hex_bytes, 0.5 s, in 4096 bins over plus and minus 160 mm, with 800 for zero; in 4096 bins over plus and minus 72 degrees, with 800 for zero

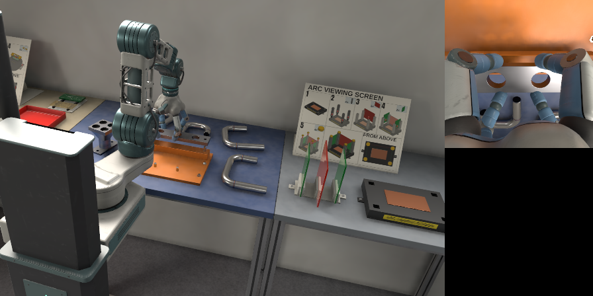R -137 742 1369, 0 100 1, -55 -1 83, 68, tips 0 -45 157, 46 0 157, 0 42 157, -42 0 157. Base. Camera 1695, 5 50 86, 100 -9 0

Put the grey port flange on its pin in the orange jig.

80B7D2840800800800AA9800800800800800800800800800800800800800800800
